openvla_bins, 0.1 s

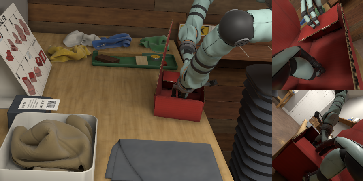R 192 -49 1594, -14 99 1, -13 -1 -99, 58, tips 12 4 104, 18 74 105, 3 75 105. L 156 50 1495, 1 85 53, 43 47 -77, 0, tips 11 -41 102, 17 -38 104, 3 -38 102. Base. Camera 645, 7 -91 -40

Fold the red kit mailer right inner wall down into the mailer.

127 131 129 129 129 127 180 128 128 128 128 128 128 128 128 128 128 128 128 128 128 128 0 128 128 128 128 128 128 128 128 128 128 128 128
